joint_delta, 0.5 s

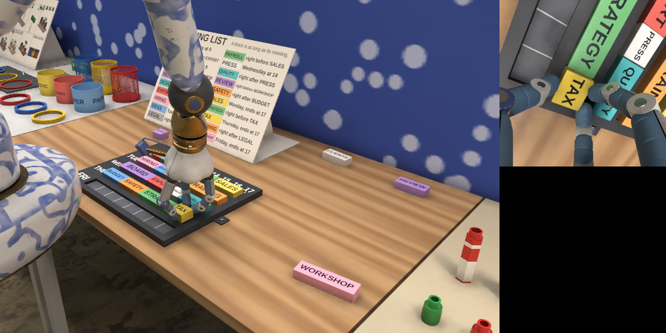R joints 45 40 21 130 3 14 -30, 391 -96 39, 10 22 -97, 100 -3 9, 25, tips 0 -34 147, 12 7 147, -11 8 146. Torso joints 566. Base. Camera -108 -722 514, 66 61 -44, 68 -73 1

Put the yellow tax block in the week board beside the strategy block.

R498507498498499496500485t500510497i499495499m501494498
